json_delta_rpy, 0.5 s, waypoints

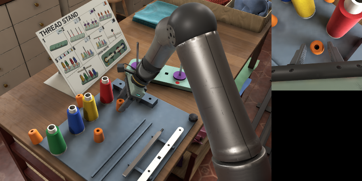R 554 -202 42, 38 37 -85, 71 -71 0, 52. Base. Camera 103 335 762, 42 -60 -68, -81 -59 1

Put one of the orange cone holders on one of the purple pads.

{"arm": {"position": {"x": 0.2, "y": -0.1, "z": -1.2}, "rotation": {"roll": -0.1, "pitch": -0.1, "yaw": -0.4}, "grip": 0.00}, "base": {"forward": 0.0, "left": -0.2, "turn_left": 0.0}}
